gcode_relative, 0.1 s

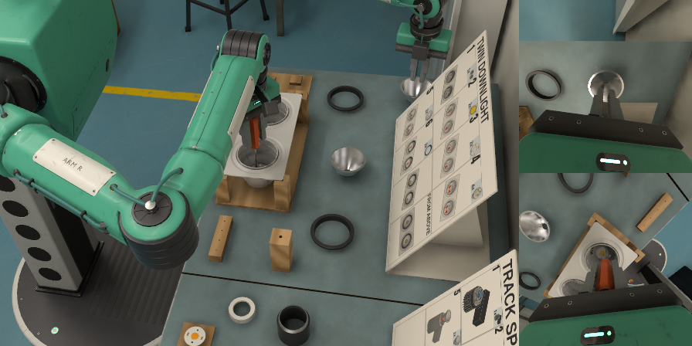R 491 -59 949, 1 -1 -100, -67 -74 0, 25. L 806 251 881, 0 0 -100, 98 -17 0, 9. Base. Camera 738 -957 1868, -18 65 -74, 98 19 -6

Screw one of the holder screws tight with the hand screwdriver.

T1 G91 G1 X-1.3 Y0.2 Z-1.9 A0.0 B0.0 C0.0 S0.0
T2 G91 G1 X0.0 Y0.0 Z0.0 A0.0 B0.0 C0.0 S9.8
